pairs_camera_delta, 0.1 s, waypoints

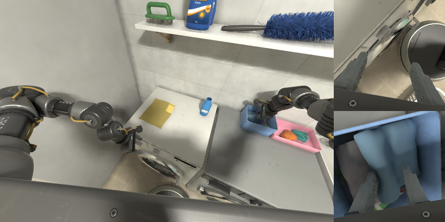R 638 32 780, 13 38 91, 39 -87 31, 37. L -146 187 601, 37 51 78, 11 80 -58, 64. Base. Head 5 50. Camera 1006, 0 -64 -77

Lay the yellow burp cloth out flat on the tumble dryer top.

R: position x=-2 y=+3 z=-3 rotation rx=-1.1 ry=-0.6 rz=+0.5 grip=+8 | L: position x=-1 y=+0 z=+0 | base forward=+0 left=+0 turn_left=+0.0 | head pan=-0.3 tilt=+0.1
